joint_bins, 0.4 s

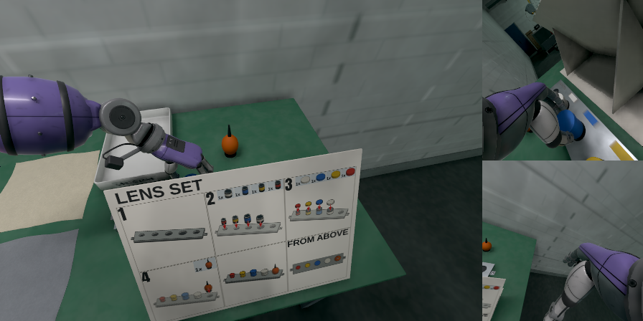R joints 21 128 31 114 114 -69 41, 411 -258 494, 0 0 -100, 100 0 0, 96, tips 15 -12 123, 21 106 124, 4 106 125, -13 107 122. L joints 108 66 -114 107 113 -36 -53, 422 205 84, 0 0 -100, -26 97 0, 40, tips 15 -18 124, 24 -73 125, 6 -73 124, -10 -44 56. Torso joints 475. Base. Head 12 50. Camera 139 16 541, 63 13 -77, 21 -98 0

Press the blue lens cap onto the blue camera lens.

128 128 128 128 128 128 128 255 128 128 128 128 128 128 128 128 128 128 128 128 124 127 128 126 128 130 126 66 128 128 128 128 128 128 128 128 128 128 128 128 128 128 128 128 128 128
